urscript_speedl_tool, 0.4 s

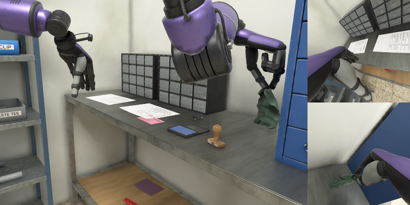R 461 128 933, 20 98 -6, 94 -21 -28, 0, tips 27 70 216, 29 95 218, 12 79 110, -18 75 98, -39 74 89. L -348 198 1160, 0 100 0, -11 0 -99, 168, tips 26 19 216, 37 -182 218, 7 -183 219, -22 -184 213, -49 -181 180. Camera 1207, 0 22 98, 100 -1 0

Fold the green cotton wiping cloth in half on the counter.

speedl(in_tool([-0.011, -0.034, 0.026, 0.00, -0.01, 0.03]), a=5) # right
rq_move(255) # right
set_thumb([0.000, 0.000, 0.000]) # right
set_index([0.000, 0.000, 0.000]) # right
set_middle([0.000, 0.000, 0.000]) # right
set_ring([0.000, 0.000, 0.000]) # right
set_little([0.000, 0.000, 0.000]) # right
speedl(in_tool([0.000, 0.000, 0.000, 0.00, 0.00, 0.00]), a=5) # left
rq_move(0) # left
set_thumb([0.000, 0.000, 0.000]) # left
set_index([0.000, 0.000, 0.000]) # left
set_middle([0.000, 0.000, 0.000]) # left
set_ring([0.000, 0.000, 0.000]) # left
set_little([0.000, 0.000, 0.000]) # left
